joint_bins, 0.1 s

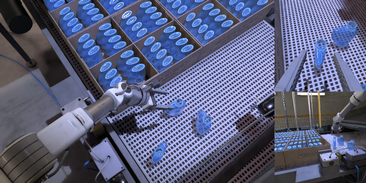R joints 0 63 19 70 -91 31 -82, 785 50 793, 68 -24 -69, -33 -94 0, 56. Torso joints 206. Camera 511 -175 1622, 22 36 -91, 82 -57 -2

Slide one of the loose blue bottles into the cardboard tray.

128 134 128 120 130 127 123 178 128
